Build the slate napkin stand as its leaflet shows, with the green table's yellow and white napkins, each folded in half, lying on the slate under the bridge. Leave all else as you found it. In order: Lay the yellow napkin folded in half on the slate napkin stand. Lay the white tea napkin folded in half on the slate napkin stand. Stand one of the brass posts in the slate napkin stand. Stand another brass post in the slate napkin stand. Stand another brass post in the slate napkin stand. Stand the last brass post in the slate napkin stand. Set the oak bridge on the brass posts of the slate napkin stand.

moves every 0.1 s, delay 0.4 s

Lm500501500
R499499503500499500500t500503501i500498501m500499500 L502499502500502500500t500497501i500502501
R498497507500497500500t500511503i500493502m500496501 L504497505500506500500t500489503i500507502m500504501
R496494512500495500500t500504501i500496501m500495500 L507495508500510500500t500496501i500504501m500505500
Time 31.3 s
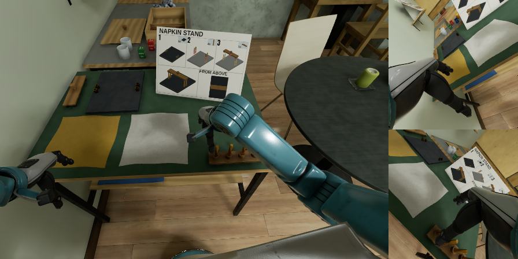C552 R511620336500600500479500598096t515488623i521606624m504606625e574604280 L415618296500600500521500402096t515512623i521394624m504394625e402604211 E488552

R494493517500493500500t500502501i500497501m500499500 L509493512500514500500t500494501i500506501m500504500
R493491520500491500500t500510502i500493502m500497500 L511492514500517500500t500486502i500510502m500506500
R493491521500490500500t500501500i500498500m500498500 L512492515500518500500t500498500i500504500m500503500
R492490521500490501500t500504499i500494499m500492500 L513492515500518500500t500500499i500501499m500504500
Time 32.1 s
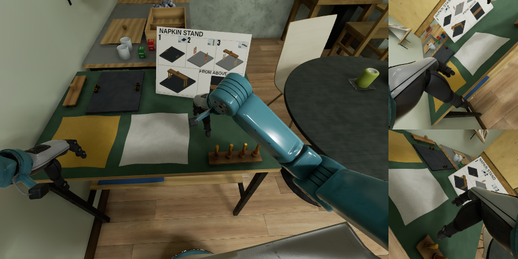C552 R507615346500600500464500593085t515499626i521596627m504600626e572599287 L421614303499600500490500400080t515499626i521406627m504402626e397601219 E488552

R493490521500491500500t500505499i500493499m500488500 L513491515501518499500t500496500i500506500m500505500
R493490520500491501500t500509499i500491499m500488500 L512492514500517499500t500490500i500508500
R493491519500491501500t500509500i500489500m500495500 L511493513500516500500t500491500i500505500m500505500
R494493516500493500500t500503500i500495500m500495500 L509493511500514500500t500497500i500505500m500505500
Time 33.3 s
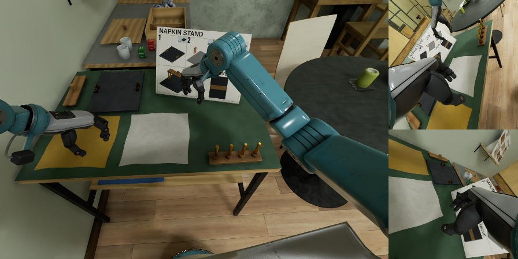C552 R500607366500600500437500578048t515516624i521578625m504579625e564586302 L433606317499600500436499423050t515486625i521421625m504421625e395594243 E488552

B507502518
B513503532
B518504544
B523506555
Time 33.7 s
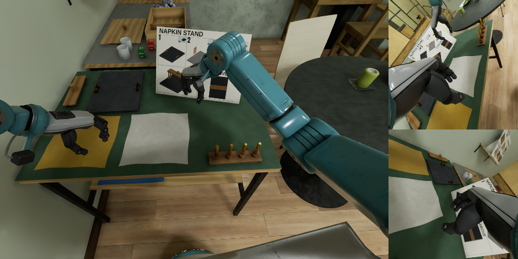C552 R500607366500600500437500578047t515516624i521578625m504578625e564586302 L433606317500600500436500423046t515483624i521423625m504422625e395594243 E488552

B526507564
B527508569
B528509570
B528508569
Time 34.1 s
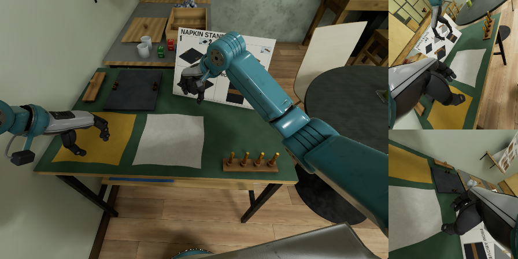C552 R500607366500600500437500578049t515515624i521579625m504579625e566586300 L433606317499600500436500423049t515485624i521421625m504421626e396594244 E488552

B526507566
B523507559
B520506549
R500499499 B515504537
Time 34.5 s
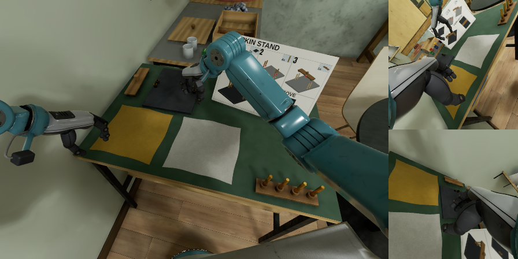C552 R500607366500600500437500578049t515515624i521579625m504579625e567586299 L433606317500600500436500423049t515485624i521421625m504421626e397594244 E488552

L501500500 B509502524
B504501511
hold
hold
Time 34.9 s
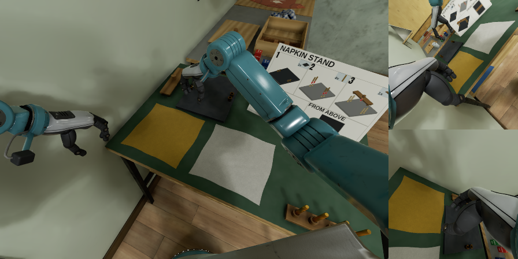C552 R500607366501600500437501578049t515515624i521579625m504579625e566585300 L433606317500600500436500423049t515485624i521421625m504421626e396594243 E488552

hold
hold
hold
R500501500 L500501500
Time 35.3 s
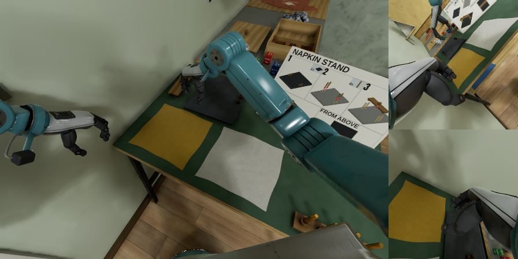C552 R500606366500600500437500578049t515515624i521579625m504579625e564586302 L433606318500600500436500423049t515485624i521421625m504421626e395594243 E488552

R500506500e499507500 L500506500e495502500
R500513500e499515501 L500513500e492507500
R500520500e499522502 L500519501e491513500
R500524501e500525502 L499524501e492516500
R500528501e500527501 L500527500e492519499
R500526500e500527502 L500526500e493519499
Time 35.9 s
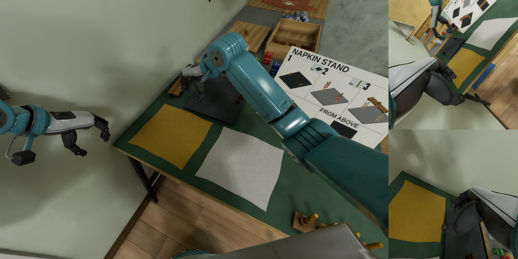C552 R500607366500600500437500578049t515515624i521579625m504579625e564586302 L433607317499600500436500423049t515485624i521421625m504421626e395593243 E488552

R500523500499500500500e500525502 L500523500e494519501
R500522500e500524503 L500521500e495519502
R500521500e500524503 L500521500499500500500e495519502
R500521500e501524503 L500521500e494518502
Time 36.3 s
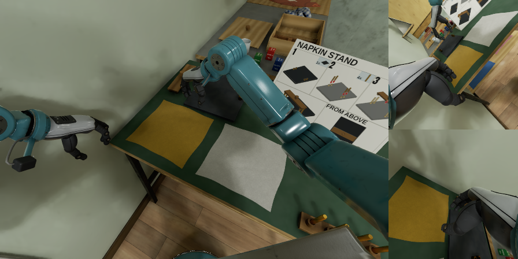C552 R501608364500600500437500578049t515515624i521579625m504579625e564588300 L434608315499600500436499423049t515485624i521421625m504421626e392591240 E488552

R500521500e501524503 L500521500e494518501
R500520500e500524503 L500520500e494518501
R500519500e500524503 L500519500e494518501
R500519500e500524504 L500519500e494518501
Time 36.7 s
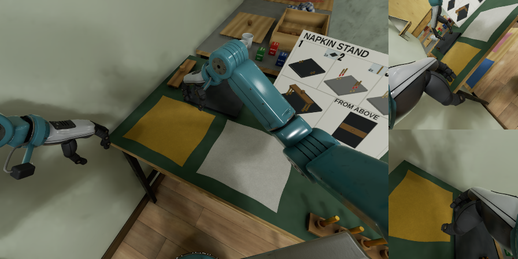C552 R501609361500600499437501578049t515515624i521579625m504579625e565589298 L434608312500600499436499423049t515485624i521421625m504421626e390590237 E488552

R500520500e501524504 L500520500e493517501
R500520500e501524504 L500520500e493517501
R500517500e501523505 L500517500e492515502
R500511500501500500500e500521506 L500512500501500500500e491513503
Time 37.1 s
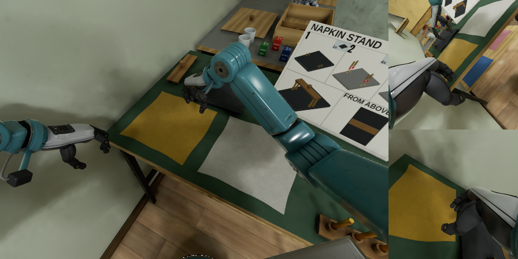C552 R502609357500600499437501578049t515515624i521579625m504579625e566591296 L435608309499600499437499423049t515485624i521421625m504421626e388589234 E488552

Le493505502
hold
L500499499
hold
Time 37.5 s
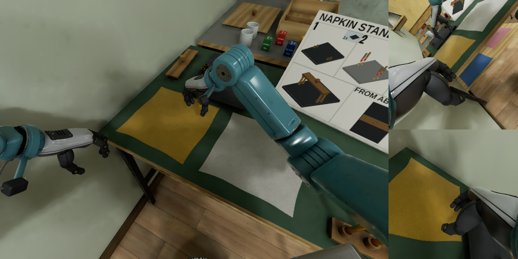C552 R503608353500600499437501578049t515515624i521579625m504579625e567592294 L436607305499600499437499423049t515485624i521421625m504421626e386587231 E488552

R500502500
hold
R500500501 L501500501500501500500
R499499503500499500500 L505499503500505500500
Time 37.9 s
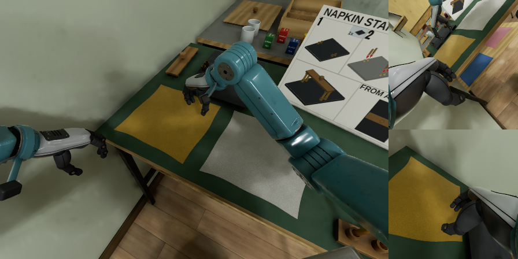C552 R503605352500600500437500578049t515515624i521579625m504579625e567592294 L436605303499600500436500423049t515485624i521421625m504421626e384585231 E488552

R497498507500497500500 L508498506500509500500
R496498510500496500500 L511498510500512500500
R496497512500495500500 L513497512500514500500
R495496513500495500500 L515496512500516500500
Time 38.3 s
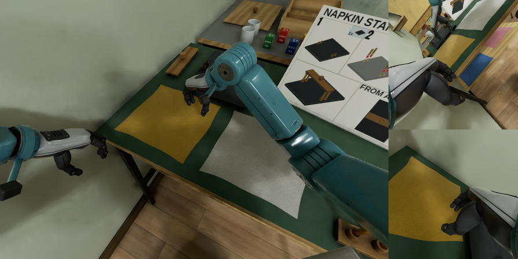C552 R503606352500600500437500578049t515515624i521579625m504579625e567592294 L436605304499600500436500423049t515485624i521421625m504421626e384585231 E488552

R495496513500495500500 L516496513500517500500
R495497513500495500500 L516496513500518500500
R495496514500495500500 L516496513500517500500
R495496514500495500500 L516496513500517499500
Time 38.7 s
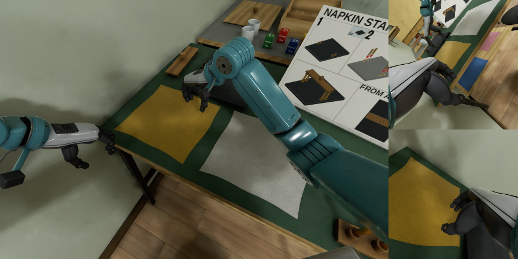C552 R502605356500600500433500574049t515515624i521579625m504579625e566589296 L441604307499600500424499435049t515485624i521421625m504421626e387585238 E488552

R494496513500494500500 L516496513500517499500
R494496514501494501500 L516496513500517500500
R495496514501495501500 L516496513500517500500
R496496514500495500500 L515496513500517500500
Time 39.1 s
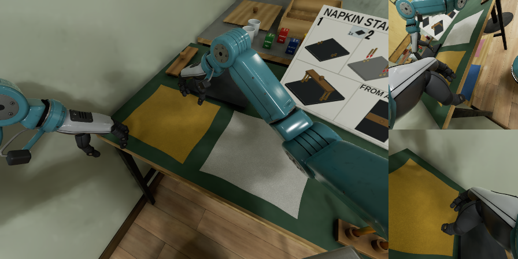C552 R500603362501600499427501569049t515515624i521579625m504579625e563584300 L447602313499600500410499456049t515485624i521421625m504421626e392584249 E488552

R495496514500495500500 L515496513500517500500
R495496513500495500500 L516495514500517500500
R495496513500495500500 L516496513501517500500
R495496514501495500500 L516496513501517500500
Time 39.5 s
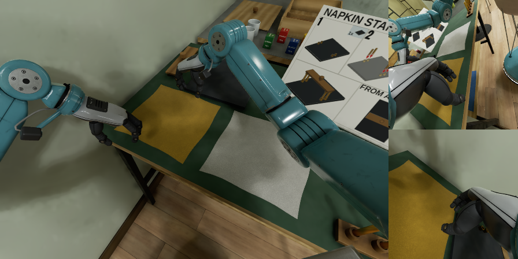C552 R497601368500600500422500563049t515515624i521579625m504579625e559580303 L454601318500600500402500480049t515485624i521421625m504421626e399581260 E488552

R495498514501495500500 L516497513500517500500
R496500513500495500500 L515500512500516500500
R499504510500496500500 L513505510500512500500e516486514
R501510505 L508512507500506500500e507491507
